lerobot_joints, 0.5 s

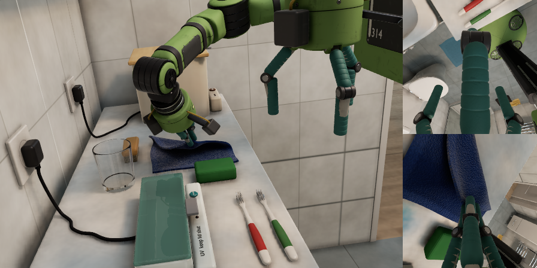R joints 85 10 -104 65 85 -110 67, 494 -159 897, -23 -54 -81, -14 -80 58, 5. L joints 96 60 -73 132 -72 104 -105, 340 211 1063, 0 0 -100, 0 -100 0, 102. Torso joints 730. Camera 515 627 1233, -6 -92 -38, -99 10 -9
{"right_j1.pos": 85.2, "right_j2.pos": 10.4, "right_j3.pos": -103.9, "right_j4.pos": 65.2, "right_j5.pos": 84.9, "right_j6.pos": -109.9, "right_j7.pos": 67.4, "right_grip.pos": 5, "left_j1.pos": 96.5, "left_j2.pos": 60.2, "left_j3.pos": -73.3, "left_j4.pos": 132.0, "left_j5.pos": -72.3, "left_j6.pos": 104.2, "left_j7.pos": -105.5, "left_grip.pos": 100, "t1.pos": 729.7}

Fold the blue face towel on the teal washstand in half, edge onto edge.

{"right_j1.pos": 91.3, "right_j2.pos": 2.5, "right_j3.pos": -116.7, "right_j4.pos": 84.8, "right_j5.pos": 81.5, "right_j6.pos": -104.3, "right_j7.pos": 76.8, "right_grip.pos": 0, "left_j1.pos": 96.5, "left_j2.pos": 60.2, "left_j3.pos": -73.3, "left_j4.pos": 132.0, "left_j5.pos": -72.2, "left_j6.pos": 104.2, "left_j7.pos": -105.5, "left_grip.pos": 100, "t1.pos": 729.3}
